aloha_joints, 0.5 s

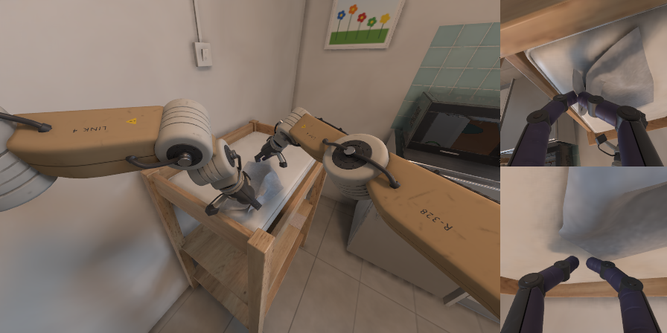R joints 99 -3 -129 15 -38 30 27, 724 -175 932, 60 21 -77, -33 95 0, 8, tips 0 -14 147, 0 11 147. L joints 112 -4 -95 84 -63 -5 33, 462 -82 956, 40 -37 -84, 83 54 15, 0, tips 0 0 142, 0 -11 148. Torso joints 416. Head -10 33. Camera 120 -17 1304, 82 -15 -55, -17 -98 0
[1.960, -0.078, -1.661, 1.470, -1.097, -0.081, 0.570, 0.00, 0.000, 0.000, 0.142, 0.000, -0.011, 0.148, 1.735, -0.060, -2.257, 0.261, -0.662, 0.530, 0.478, 0.06, 0.000, -0.014, 0.147, 0.000, 0.011, 0.147, 0.416, -0.175, 0.578]

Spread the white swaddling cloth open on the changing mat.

[1.961, -0.077, -1.660, 1.472, -1.098, -0.082, 0.570, 0.00, 0.000, -0.022, 0.128, 0.000, 0.034, 0.115, 1.919, 0.094, -1.931, 0.676, -0.973, 0.427, 0.151, 0.05, 0.000, -0.012, 0.147, 0.000, 0.011, 0.147, 0.416, -0.175, 0.578]
